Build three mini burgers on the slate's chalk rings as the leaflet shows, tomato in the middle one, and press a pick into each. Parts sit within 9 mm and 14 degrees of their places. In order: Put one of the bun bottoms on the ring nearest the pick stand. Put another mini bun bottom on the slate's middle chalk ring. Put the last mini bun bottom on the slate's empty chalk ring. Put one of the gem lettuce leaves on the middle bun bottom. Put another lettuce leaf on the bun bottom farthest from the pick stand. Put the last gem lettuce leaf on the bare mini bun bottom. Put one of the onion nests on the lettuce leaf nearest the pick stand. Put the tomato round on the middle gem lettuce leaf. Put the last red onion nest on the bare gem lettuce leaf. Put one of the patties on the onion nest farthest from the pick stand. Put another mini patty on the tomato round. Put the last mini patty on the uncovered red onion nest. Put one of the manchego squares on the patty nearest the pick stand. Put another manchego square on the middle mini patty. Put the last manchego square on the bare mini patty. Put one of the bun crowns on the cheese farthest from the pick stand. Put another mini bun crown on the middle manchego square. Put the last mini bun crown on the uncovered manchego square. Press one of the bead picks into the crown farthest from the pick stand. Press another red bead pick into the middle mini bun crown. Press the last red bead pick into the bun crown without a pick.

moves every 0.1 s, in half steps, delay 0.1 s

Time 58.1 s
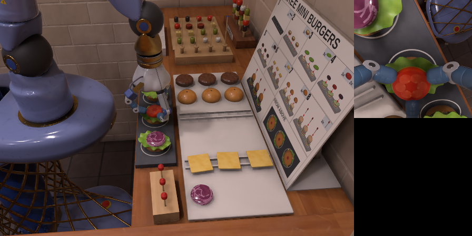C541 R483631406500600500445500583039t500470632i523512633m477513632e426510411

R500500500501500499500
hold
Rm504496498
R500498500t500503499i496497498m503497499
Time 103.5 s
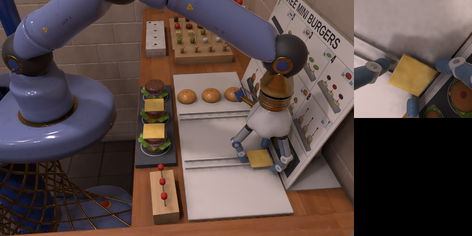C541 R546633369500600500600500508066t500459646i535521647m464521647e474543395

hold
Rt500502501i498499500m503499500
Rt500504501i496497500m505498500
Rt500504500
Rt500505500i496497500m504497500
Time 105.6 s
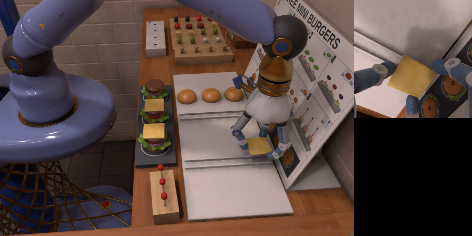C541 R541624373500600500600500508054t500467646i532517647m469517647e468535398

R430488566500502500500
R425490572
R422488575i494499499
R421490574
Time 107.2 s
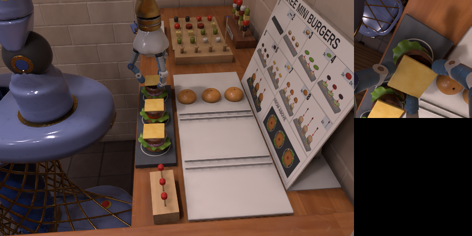C541 R481620430500600499600500506053t500467646i531518647m469517647e417508418

hold
hold
hold
Rt500501500i496498499m504499499
R500502500i499499500m501500500
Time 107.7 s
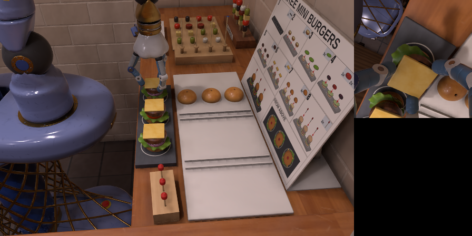C541 R481622431500600499600500506053t500467646i531518647m469517647e419508418

Rt500499500i501500500m499500500
R500496500t500499500i501501500m499501500
R503480500501496499500t500498500i502502500m498501500
R508466500501490499500t500497500i502502500m498501500
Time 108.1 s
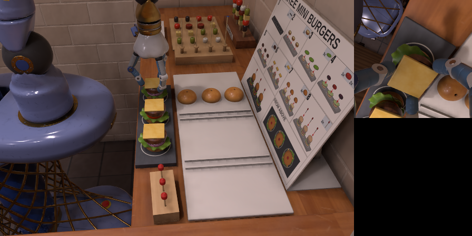C541 R481621431500600500600500507057t500466647i533518647m467518647e418508418

R528470499500480500500t500495500i503502500m497502500
R551486497499472501500i501501500m498502500
R561498496500468500500
R561504496500466500500t500499500m500501500
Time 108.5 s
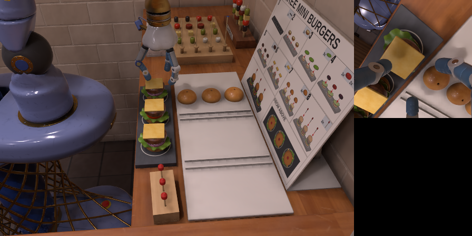C541 R491617430500600500597500526064t500461647i535520647m465519647e424509418

R560510498499468499500
R557516497499468499500m501500499
R544528498500468497500
R528538499501472499500
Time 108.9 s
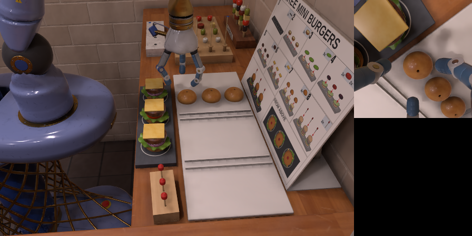C541 R502620430499600500588501547063t500461647i535520647m466520647e434512419

R514526498500484500500
R504508499
hold
hold
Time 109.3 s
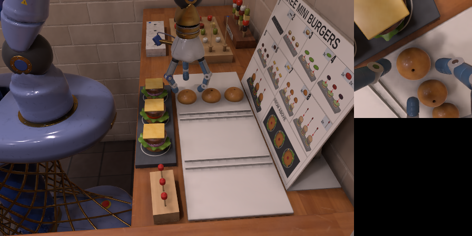C541 R505624430500600500583500556063t500461647i535520647m466520646e440514419

R500524500
R500546500
R501544501
R500532500
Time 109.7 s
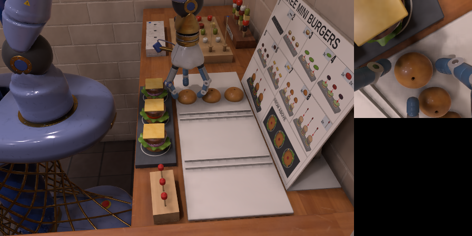C541 R505631430499600500583501556063t500461647i535520647m466520646e443515419

R499516499
hold
R500500500
hold
Rt500503500i497498499m502499500
Rt500505500i495497499m504498500
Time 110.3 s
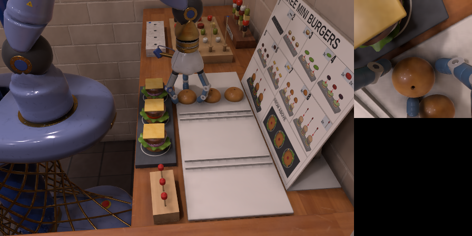C541 R505634430500600500583500555063t500461647i535520647m466520646e445516419

Rt500505500
Rt500505500i496498500m504498500
Rt500505500i496498500m504498500
Rt500501500i499500500m501500500
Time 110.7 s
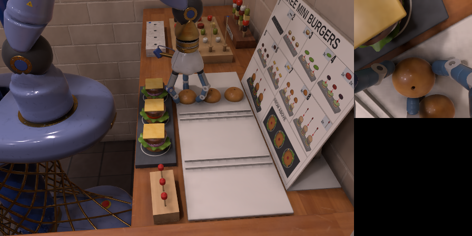C541 R505634430500600500583500556054t500466647i530518647m470518647e445516419

Rt500504499i495497499m505497499
hold
R500498500t500505498i494496498
R500488500m505497499
R500476500
R500460500t500504499i495496499
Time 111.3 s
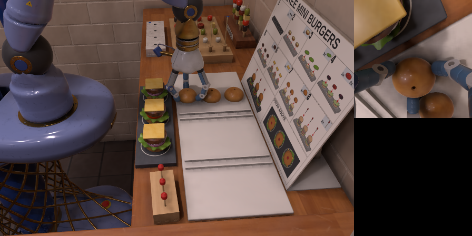C541 R505632430500600500583500556052t500467646i530518646m470518647e445516419

R497454500
R497470500500500500500
hold
hold
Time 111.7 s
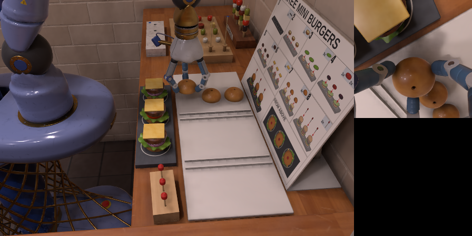C541 R504625430500600500583500556052t500467646i530517647m470517647e440514419

hold
R489478499
R472458501
R442462504
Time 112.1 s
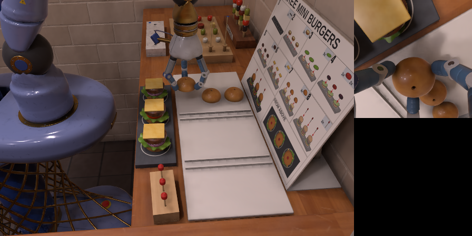C541 R503621430500600500583500556052t500466646i530517647m470517647e438513418

R420478504
R416488503
R425496503
R452510503
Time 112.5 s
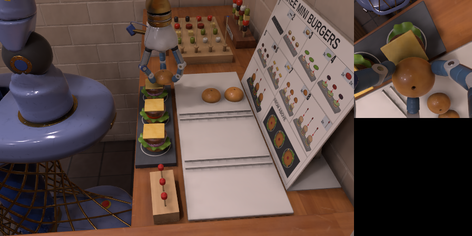C541 R484617431501600500583499556052t500466646i530517647m470517647e418508418

R479522500
R494518500
hold
hold
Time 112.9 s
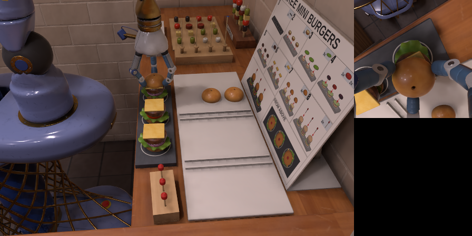C541 R482620431500600500583500556052t500466646i530517647m470517647e418508418

hold
Rt500503500i496497499m504498499
R500502500t500501500i499499500m501499500
Rt500499500i501500500m499500500
R500498500i501501500m499501500
R500482500t500498500i502501500m498501500
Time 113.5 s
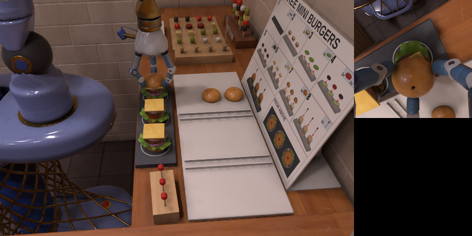C541 R482620431500600500583500556055t500465647i531518647m470518647e418508418

R503462500500502500500t500498500i502501500m498502500
R521452500500508500500t500495500i504503500m495503500
R545456500500516500500t500495500m496502500
R569486500500522500500
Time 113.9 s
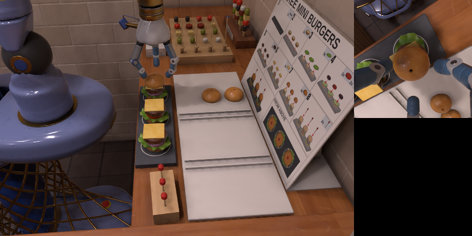C541 R485612431500600500586500552062t500461647i534520647m466520647e415508417

R584516500500522500500i501500500
R589532501500522500500
R589538501501522499500
R585540499500522497500
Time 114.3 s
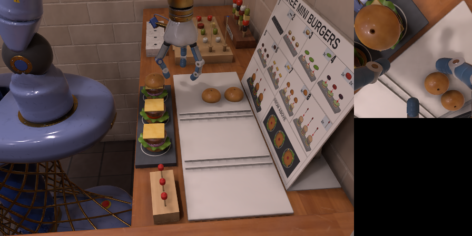C541 R503615431499600500593501536066t500459647i535520647m465520647e432511418

R584538497499522499500e578534516
R572534500500518497500
R558528502500514497500
R533514500
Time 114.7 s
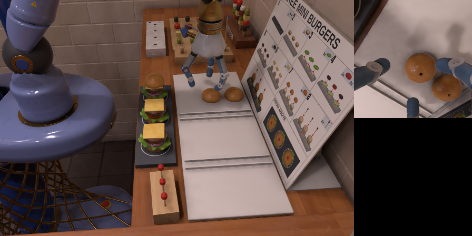C541 R520623431499600500598501522066t500459647i535520647m465520647e449518421

R511504501500502497500
R500500500
hold
R500504500
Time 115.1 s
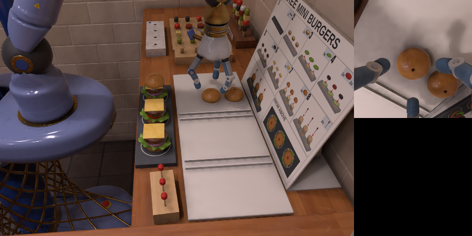C541 R523624431500600500598500519066t500459647i535520647m465520647e453521421

R499524501
R499544501
R501542501
R500532500
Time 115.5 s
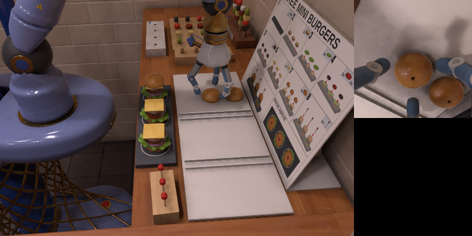C541 R523631431500600500598500520066t500459647i535520647m465520647e455522421

R500516500
hold
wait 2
Rt500505500i495497500m504497500
hold
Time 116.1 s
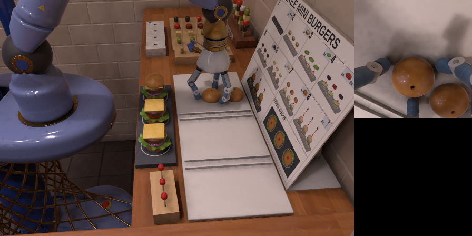C541 R523634431500600500598500520065t500459647i535520647m465520647e457524422

Rt500505500i495497500m505497500
Rt500505500i495497500m505498500
Rt500505500i495497500m505498500
Rt500501499i498499499m502499499
Rt500504499i494497498m506497498
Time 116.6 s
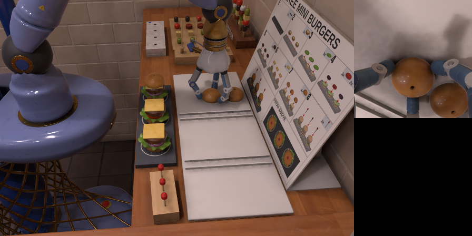C541 R523634431500600500598500520053t500466647i530517647m470518647e457524422

hold
R499494499t500504499m505497499
R499482499
R500468500
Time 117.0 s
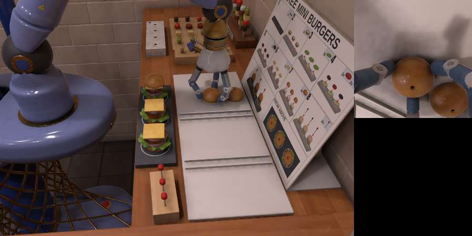C541 R523633431500600500598500520052t500466647i529517647m470517647e457523422

R500454500
R499460501
R499482501
hold
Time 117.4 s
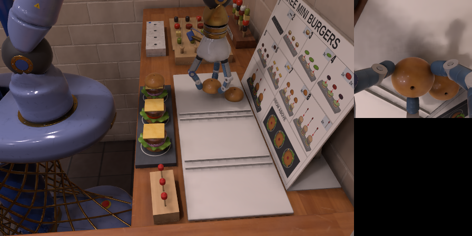C541 R523625431500600500598500520052t500466647i529517647m470517647e453521421

R501500499
hold
hold
R478494487
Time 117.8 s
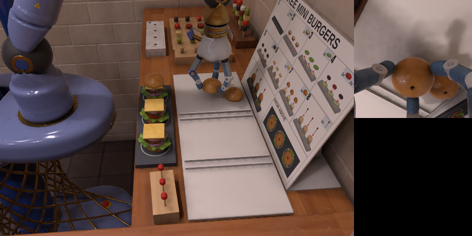C541 R523625431500600500598500520052t500466647i529517647m470517647e453521421

R455488471
R436482458
R426480453
R422478452
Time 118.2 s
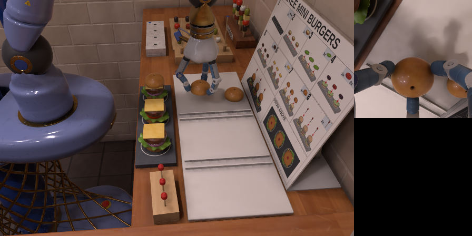C541 R512622424501600500598499520052t500466647i529517647m470517647e445516419

R421478450
R421478448
R422480449
R427488455
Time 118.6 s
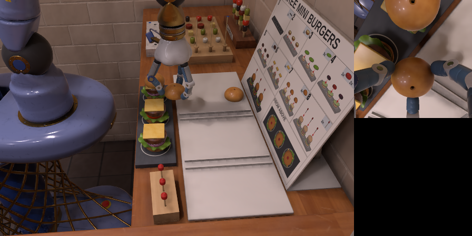C541 R492617412501600500598499520052t500466647i529517647m470517647e424509415

R438498461
R462514475
R485524489
R497518497
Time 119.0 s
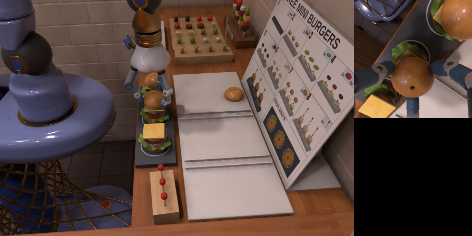C541 R483619406501600500598499520052t500466647i529517647m470517647e418508415

hold
hold
hold
Rt500503499i496498499m504498499
R500502500t500501500i499499500m501499500
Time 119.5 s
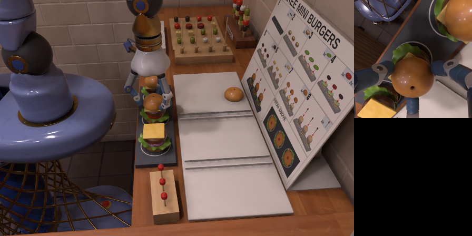C541 R483620406500600500598500520053t500465647i530517647m469517647e418508415

Rt500499500i501500500m499500500
R500498500i501501500m499501500
R500478500t500498500i502501500m498501500
R505456503t500497500i502501500m498501500
R530448513t500495500i505503500m496503500
R558456526
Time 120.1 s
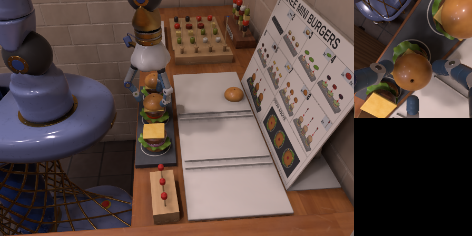C541 R483615406500600500598500520057t500463647i531518647m468518647e416508415

R580486536
R590514540t500499500
R593528543
R594530545
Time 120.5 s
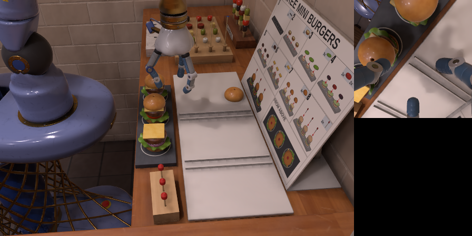C541 R500611413500600500598501520065t500460647i535520647m465521647e428510415

R595532543
R595532543
R594532545
R590530543
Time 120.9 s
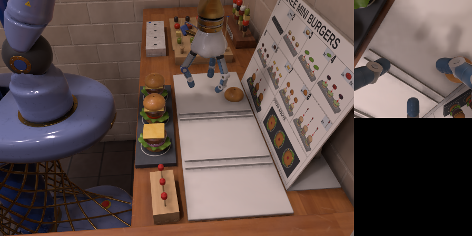C541 R521618423499600500598501519066t500459647i536521647m465521647e449518418

R582528537
R566522529
R537512518
hold
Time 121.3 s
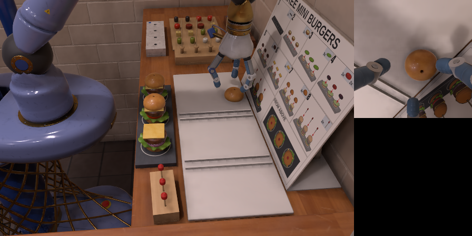C541 R538624431499600500598501519066t500459647i536521647m465521647e464529422

hold
hold
R501524499
R500546500
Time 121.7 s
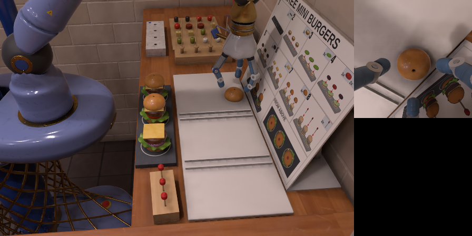C541 R539624432500600500598500520066t500459647i536521647m465521647e465530422

R501546501
R500532500
R499516499
hold
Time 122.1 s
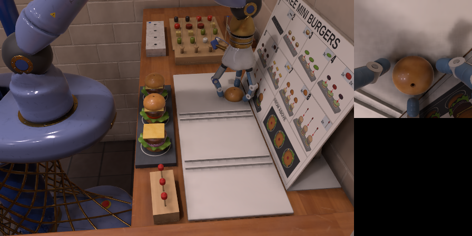C541 R540633432500600500598500520066t500459647i536521647m465521647e468533422

hold
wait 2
Rt500505500i495497500m505497500
hold
Rt500505500
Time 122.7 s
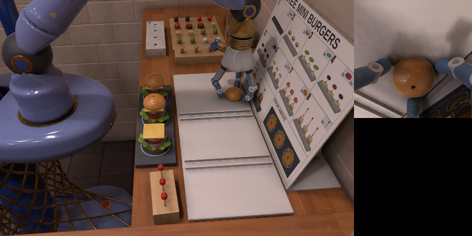C541 R540634432500600500598500520059t500463647i532519647m468519647e468533422

Rt500505500i495497500m505497500
Rt500505500i495497500m505497500
Rt500501500i499499500m501499500
Rt500503499i495497498m505497498
Rt500504499
R500494500
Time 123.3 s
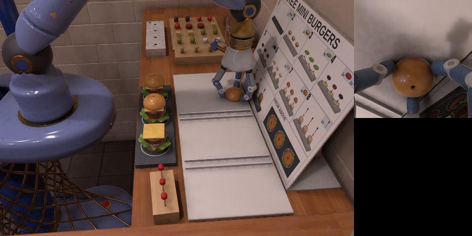C541 R540634432500600500598500520053t500466647i530517647m471517647e468533422

R500482500t500504499
R500468500
R500456500
R500460500
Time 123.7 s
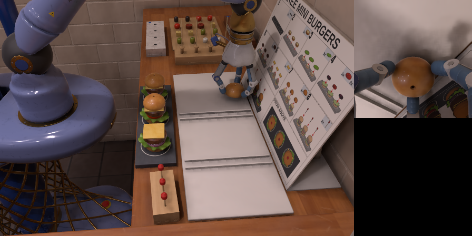C541 R540627432500600500598500520052t500466647i530517647m471517647e466531422

R500480500
R500496500
hold
hold
R480498480
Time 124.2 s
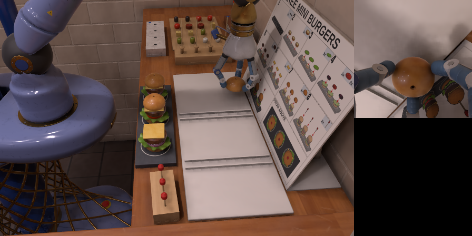C541 R540625432500600500598500520052t500466647i530517647m471517647e465530422

R457494458
R439488444
R430488437
R429488432
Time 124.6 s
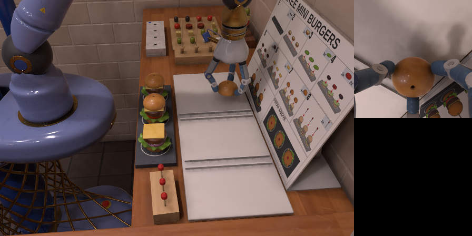C541 R531623424501600500598499519052t500466647i530517647m471517647e458524418

R426488429
R424488431
R426488432
R426488429
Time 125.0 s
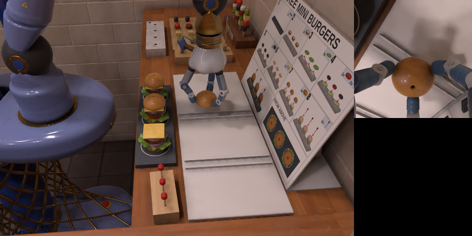C541 R515621409501600500598499520052t500466647i530517647m471517647e445516413

R427488431
R426488429
R427488431
R431488435
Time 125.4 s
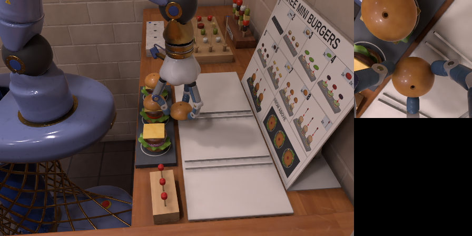C541 R496618392501600500598499520052t500466647i530517647m471517647e429510410

R438494443
R461508462
R483520481
R495516494
